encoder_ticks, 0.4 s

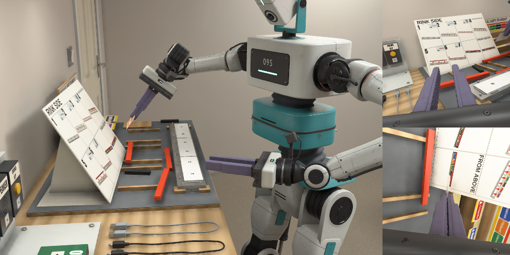R joints 71 52 -61 126 -131 105 -10, 507 -270 150, 57 -22 -79, 74 -29 61, 0. L joints 1 83 -38 119 -132 -28 14, 465 213 130, 70 -72 0, -72 -70 0, 24. Torso joints 399. Base. Camera 972 1128 531, -42 -86 -28, -90 44 -1
2852,2644,1351,3482,555,3239,1938,0,2063,2989,1620,3406,541,1731,2211,24,399,0,0,2048

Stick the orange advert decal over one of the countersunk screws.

2963,2494,1193,3329,615,3199,2014,0,2062,2989,1621,3406,541,1731,2211,24,399,0,0,2048
